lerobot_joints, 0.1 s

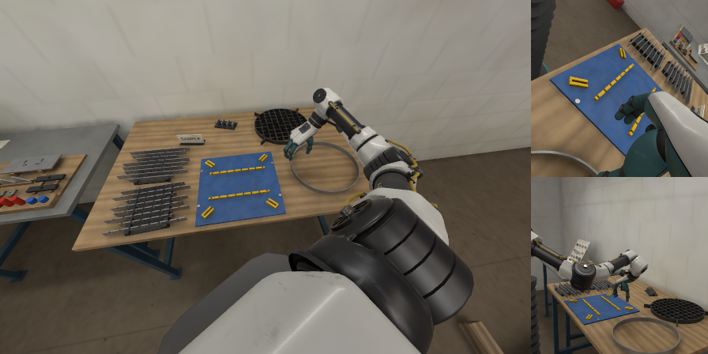R joints 15 62 81 97 -94 -77, 387 -493 163, 0 0 -100, 28 96 0, 73, tips 15 2 124, 24 89 125, 6 92 125, -10 40 66, -21 39 60. Torso joints 453. Base. Head -38 52. Camera 50 -53 698, 48 -38 -79, -62 -79 0
{"j1.pos": 15.3, "j2.pos": 62.2, "j3.pos": 80.7, "j4.pos": 97.0, "j5.pos": -94.2, "j6.pos": -77.3, "grip.pos": 76, "thumb_x.pos": 15.2, "thumb_y.pos": 2.2, "thumb_z.pos": 124.4, "index_x.pos": 24.0, "index_y.pos": 88.6, "index_z.pos": 125.2, "middle_x.pos": 6.1, "middle_y.pos": 92.3, "middle_z.pos": 125.3, "ring_x.pos": -9.7, "ring_y.pos": 39.7, "ring_z.pos": 66.2, "little_x.pos": -21.5, "little_y.pos": 38.8, "little_z.pos": 59.8, "t1.pos": 452.8, "forward.pos": 0.0, "left.pos": 0.0, "turn_left.pos": 0.0, "pan.pos": -38.0, "tilt.pos": 52.0}

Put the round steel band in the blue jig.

{"j1.pos": 15.4, "j2.pos": 58.1, "j3.pos": 76.7, "j4.pos": 92.6, "j5.pos": -93.6, "j6.pos": -81.7, "grip.pos": 53, "thumb_x.pos": 15.2, "thumb_y.pos": 15.2, "thumb_z.pos": 124.4, "index_x.pos": 24.0, "index_y.pos": 75.6, "index_z.pos": 125.2, "middle_x.pos": 6.1, "middle_y.pos": 80.3, "middle_z.pos": 125.3, "ring_x.pos": -9.8, "ring_y.pos": 39.7, "ring_z.pos": 66.1, "little_x.pos": -21.3, "little_y.pos": 38.9, "little_z.pos": 59.8, "t1.pos": 452.7, "forward.pos": 0.0, "left.pos": 0.2, "turn_left.pos": 0.0, "pan.pos": -38.0, "tilt.pos": 52.0}
